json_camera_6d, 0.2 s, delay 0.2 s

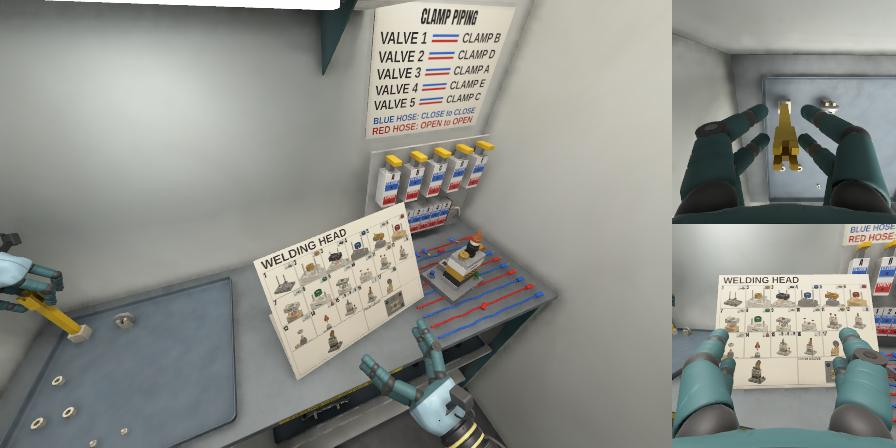R 113 233 448, -51 -59 63, 86 -32 40, 112, tips 19 -66 131, 19 66 131, -19 66 131, -19 -66 131. L -669 165 531, -4 70 71, 94 -22 27, 33, tips 19 25 131, 19 -24 131, -19 -24 131, -19 24 131. Base. Camera 1473, 0 -78 -62
{"right": {"position": [0.113, 0.233, 0.448], "rotation": [0.036, -0.745, -0.666, 0.859, -0.318, 0.402], "gripper": 0.112, "thumb": [0.019, -0.066, 0.131], "index": [0.019, 0.066, 0.131], "middle": [-0.019, 0.066, 0.131], "ring": [-0.019, -0.066, 0.131]}, "left": {"position": [-0.669, 0.165, 0.531], "rotation": [-0.347, -0.676, 0.650, 0.937, -0.219, 0.272], "gripper": 0.033, "thumb": [0.019, 0.025, 0.131], "index": [0.019, -0.024, 0.131], "middle": [-0.019, -0.024, 0.131], "ring": [-0.019, 0.024, 0.131]}, "base": [0.000, 0.000, 0.000]}

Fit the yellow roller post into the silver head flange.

{"right": {"position": [0.113, 0.233, 0.448], "rotation": [0.037, -0.745, -0.666, 0.859, -0.317, 0.402], "gripper": 0.112, "thumb": [0.019, -0.066, 0.131], "index": [0.019, 0.066, 0.131], "middle": [-0.019, 0.066, 0.131], "ring": [-0.019, -0.066, 0.131]}, "left": {"position": [-0.671, 0.168, 0.541], "rotation": [-0.347, -0.678, 0.648, 0.937, -0.218, 0.273], "gripper": 0.028, "thumb": [0.019, 0.021, 0.130], "index": [0.019, -0.019, 0.130], "middle": [-0.019, -0.019, 0.130], "ring": [-0.019, 0.019, 0.130]}, "base": [0.000, 0.000, 0.000]}
